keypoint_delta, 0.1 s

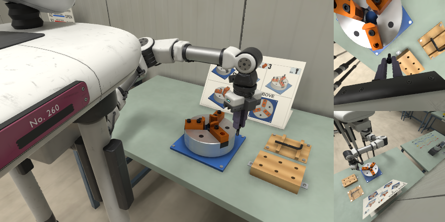R 226 450 636, 0 100 0, 92 0 40, 15. Base. Camera 1463, -2 52 85, 100 4 0

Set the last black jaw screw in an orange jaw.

R467499517511500505484500493 B500500500
